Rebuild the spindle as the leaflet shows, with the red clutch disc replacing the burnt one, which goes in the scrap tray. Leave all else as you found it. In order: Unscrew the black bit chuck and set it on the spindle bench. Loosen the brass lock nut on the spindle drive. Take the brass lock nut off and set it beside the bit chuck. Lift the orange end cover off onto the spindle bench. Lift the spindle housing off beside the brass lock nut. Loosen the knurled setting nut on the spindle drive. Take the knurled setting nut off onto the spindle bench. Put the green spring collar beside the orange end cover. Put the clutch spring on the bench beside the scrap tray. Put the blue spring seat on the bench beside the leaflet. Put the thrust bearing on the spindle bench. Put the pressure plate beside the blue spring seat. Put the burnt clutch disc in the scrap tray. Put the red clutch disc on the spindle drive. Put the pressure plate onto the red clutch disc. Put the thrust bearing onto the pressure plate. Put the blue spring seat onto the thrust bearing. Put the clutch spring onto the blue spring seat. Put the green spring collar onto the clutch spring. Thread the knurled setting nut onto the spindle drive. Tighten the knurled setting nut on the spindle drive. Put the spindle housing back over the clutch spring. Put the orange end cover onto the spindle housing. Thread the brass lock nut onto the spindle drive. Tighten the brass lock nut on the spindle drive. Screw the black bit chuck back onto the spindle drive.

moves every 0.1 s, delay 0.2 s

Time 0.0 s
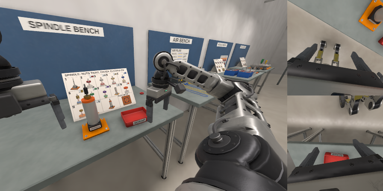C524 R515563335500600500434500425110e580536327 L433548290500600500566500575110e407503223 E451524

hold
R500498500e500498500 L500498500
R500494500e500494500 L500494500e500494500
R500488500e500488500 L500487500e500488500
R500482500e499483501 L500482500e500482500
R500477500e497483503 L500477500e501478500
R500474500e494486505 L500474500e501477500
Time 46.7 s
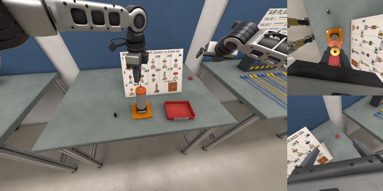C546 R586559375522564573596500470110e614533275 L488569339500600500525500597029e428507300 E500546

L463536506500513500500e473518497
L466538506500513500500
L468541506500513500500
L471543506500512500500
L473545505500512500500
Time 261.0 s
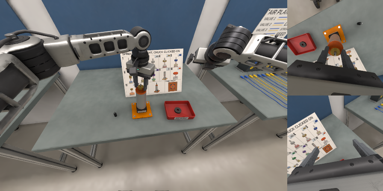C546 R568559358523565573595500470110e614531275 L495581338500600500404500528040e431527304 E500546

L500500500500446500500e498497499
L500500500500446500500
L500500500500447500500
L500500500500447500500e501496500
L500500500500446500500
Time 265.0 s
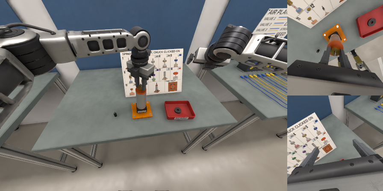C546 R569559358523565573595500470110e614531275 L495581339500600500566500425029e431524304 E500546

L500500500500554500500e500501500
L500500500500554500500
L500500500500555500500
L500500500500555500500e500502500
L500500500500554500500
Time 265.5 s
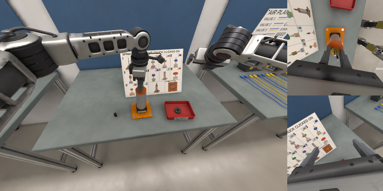C546 R568559358523565573595500470110e614531275 L495581338500600499471500404029e431526304 E500546

L500500500500554500500
L500500500500554500500e501499500
L500500501500554500500
L500500501500554500500
L500500501500554500500
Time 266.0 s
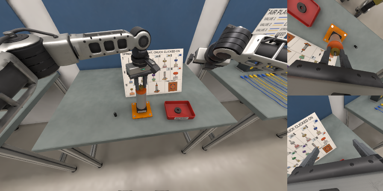C546 R569558358523565573595500470110e614531275 L495580338500600499403500474029e432526304 E500546

L500500501500554500500e500499500
L500500501500554500500
L501500501500551500500
L501500501500532500500
hold
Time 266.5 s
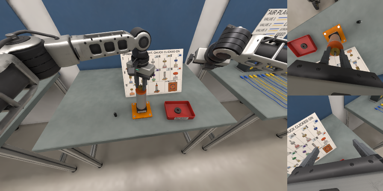C546 R568559358523565573595500470110e614531275 L495581338499600500425500567029e432528305 E500546

L501500501500502500500
hold
hold
L500500500500500500500
hold
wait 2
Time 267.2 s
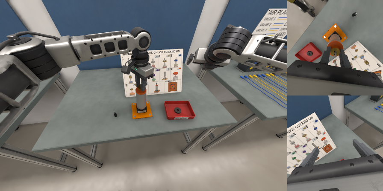C546 R569559358523565573595500470110e614531275 L495581338499600500433500575029e432528305 E500546

L500500501500477500515
L500500501501454500511
L500500500501446500500e500497500
L500500499500446500500
L500500500500446500500
L500500501500446500500
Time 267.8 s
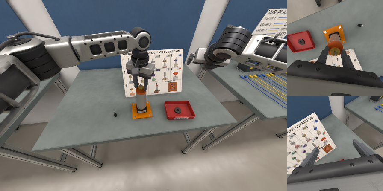C546 R569559358523565573595500470110e614531275 L495581338499600500402499520040e432527304 E500546

L500500500500446500500e500499500
L500500500500446500500
L500500500500446500500
L500500500500446500500e500498500
L500500500500446500500
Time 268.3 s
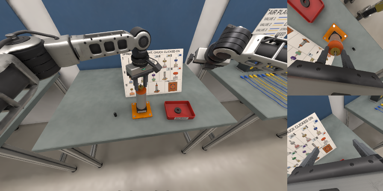C546 R569559358523565573595500470110e614531275 L495581339500600500431500428040e432528305 E500546

L500500500500447500500e498496499
L500500500500447500500
L500500500500446500500
L500500500500446500500
L500500500500446500500e501495500
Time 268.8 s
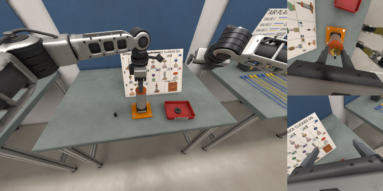C546 R568559358523565573595500470110e614531275 L495581339500600500524500403040e431527304 E500546

L500500500500446500500
L500500500500446500500
L500500500500446500500
L500500500500446500500e499496499
L500500500500446500500
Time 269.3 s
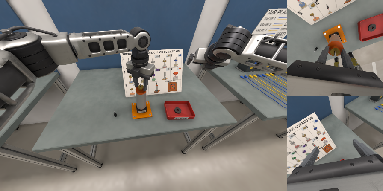C546 R569559358523565573595500470110e614531275 L495581339500600500595500469040e431525304 E500546

L500499500500446500500
L500500500500446500500
L500500500500446500500e501496500
L500500500500446500500
L500500500501446500500
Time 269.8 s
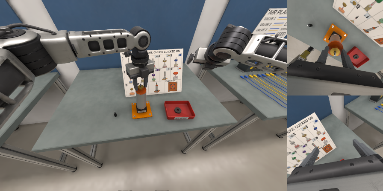C546 R569559358523565573595500470110e614531275 L495581339500600500577500564040e432524304 E500546

L500500500500447500500
L500500500500450500500e499497499
L500500500500468500500
L500500500500492500477
L500500500500521500500
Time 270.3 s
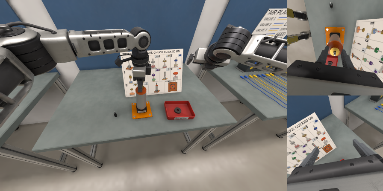C546 R569559358523565573595500470110e614531275 L495581339499600500493500600040e432523304 E500546

L500500500501543500500e499501500
L500500500500552500500
L500500500500554500500
L500500500500554500500e499502500
L500500500500554500500
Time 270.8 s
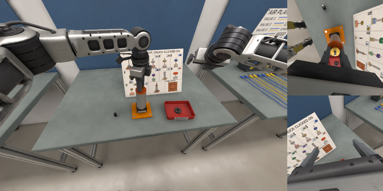C546 R569559358523565573595500470110e614531275 L495581338500600500549500587029e431524304 E500546

L500500500500554500500
L500500500500554500500e500500500
L500501500500554500500
L500501500500554500500
L500500500500554500500
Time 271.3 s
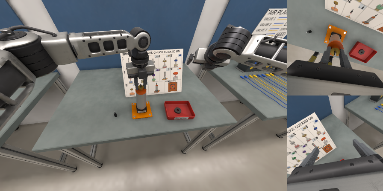C546 R569559358523565573595500470110e614531275 L495581338500600501600500505029e431525304 E500546

L500500500500554500500e502501501
L500500500500554500500
L500501500500554500500
L500501500500554500500e500500500
L500501500500554500500
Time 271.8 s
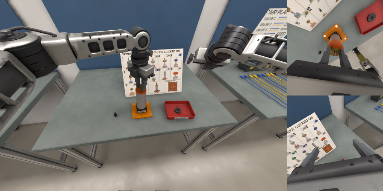C546 R569559358523565573595500470110e614531275 L495581338500600500557500418029e431526304 E500546

L500501500500554500500
L500501500500554500500
L499501500500554500500e502501501
L499501500500554500500
L499501500500554500500
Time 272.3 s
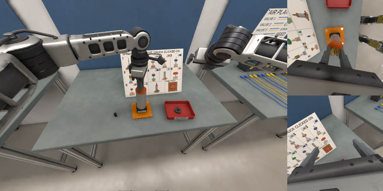C546 R569559358523565573595500470110e614531275 L495581338500600500461500408029e431527304 E500546

L499501500500554501500e500501500
L499501500500554500500
L499501500500554500500
L499501500500554500500e500500500
L499501500500554500500
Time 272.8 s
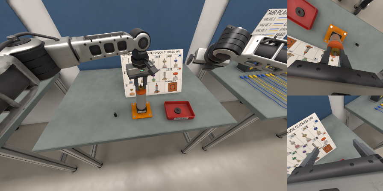C546 R568560358523565573595500470110e614532275 L495582338500600500401500484029e431529305 E500546

L500500500500554500500
L500500500500550500500
L500500500500531500500
L500500500500511500500
L500500500500502500500
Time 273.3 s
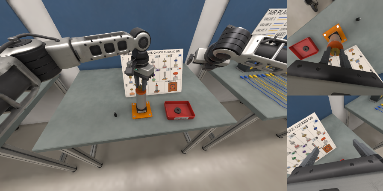C546 R569559358523565573595500470110e614531275 L495582338500600500429500571029e431529305 E500546

hold
L500500500500497500515e500497500
L500500500500478500511e500497500
L500500500501457500500
L500500500500448500500e500499500
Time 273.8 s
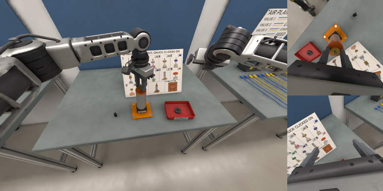C546 R568560358523565573595500470110e614532275 L495582338500600500428500570044e431529304 E500546

L500499500500446500500
L500500500500446500500
L500501500500446500500e501496500
L500500500500446500500
L500499500500446501500
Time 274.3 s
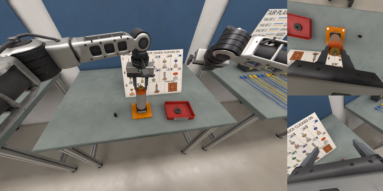C546 R569560358523565573595500470110e614532275 L495582338500600500402500480040e431528304 E500546

L500499500500446500500
L500501500500446500500
L500500500500446500500e500498500
L500500500500446500500
L500500500500447500500
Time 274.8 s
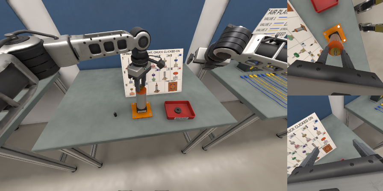C546 R569559358523565573595500470110e614531275 L495581338500600500465500406040e431527304 E500546

L500500500500447500500e501496500
L500500500500446500500
L500500500500446500500
L500500500500446500500
L500500500500446500500e500498500
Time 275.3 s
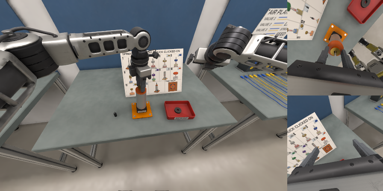C546 R569559358523565573595500470110e614531275 L495581338500600500561500420040e431526304 E500546

L500500500500446500500
L500500500500446500500e501495500
L500500500500446500500
L500499500500446500500
L500500500500446500500
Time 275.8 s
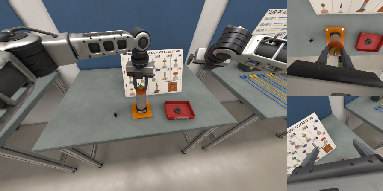C546 R569559358523565573595500470110e614531275 L495581338500600500600500509040e431525304 E500546

L500500500500446500500e501496500
L500500500500446500500
L500500500500446500500
L500501500500446500500
L499500500500450500500e499494499
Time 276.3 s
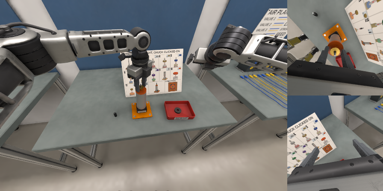C546 R569559358523565573595500470110e614531275 L495581338500600500545500589040e432524304 E500546

L499500500500469500500
L499500500501493500477
L499501500500521500500
L499500500500543500500
L500500500500552500500
